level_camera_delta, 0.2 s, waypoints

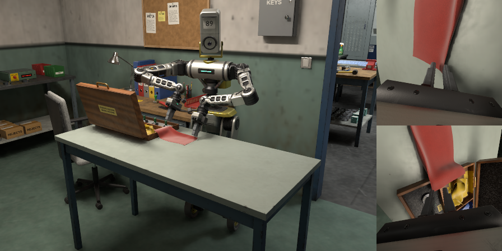R -133 594 2010, -36 85 -38, -53 -52 -67, 18. L 32 649 1870, -33 85 -41, 53 53 67, 18. Base. Camera 680, 0 30 95, 100 1 0

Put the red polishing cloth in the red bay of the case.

R498485505499511489505 L502489505500500500505 B500500500
